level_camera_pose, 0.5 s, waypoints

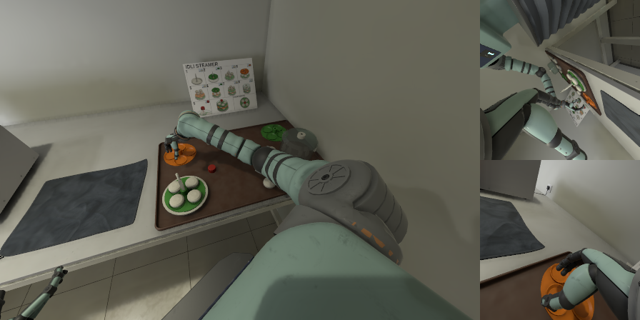R -285 480 483, -22 95 -24, -71 1 71, 47, tips 13 9 105, 18 69 105, 3 69 105. L -420 409 36, -34 21 91, -94 0 -35, 81, tips 13 10 103, 18 -89 104, 3 -90 105. Base. Head -44 47. Camera 1550, 0 73 68, 100 -1 0
R429620371478595476429501571047t500500500i500500500m500500500 L395602259466521591406500465081t500500500i500500500m500500500 B500500500 E500500

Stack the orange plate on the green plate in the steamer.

R429624389464589474441500581048
